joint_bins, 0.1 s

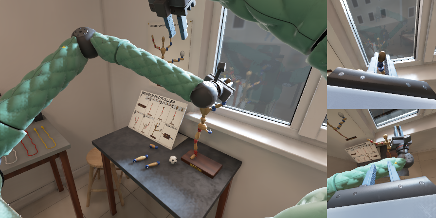R joints 127 37 -71 106 -82 97 -110, 625 -74 647, 61 19 -77, 12 -98 -15, 32. L joints 130 9 -115 98 33 -79 85, 880 -140 469, 100 8 1, 8 -91 -42, 19. Torso joints 471. Camera 216 -413 630, 66 63 -39, 70 -72 2

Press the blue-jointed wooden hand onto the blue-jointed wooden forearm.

128 128 128 128 128 128 128 74 128 128 128 128 128 128 128 0 128
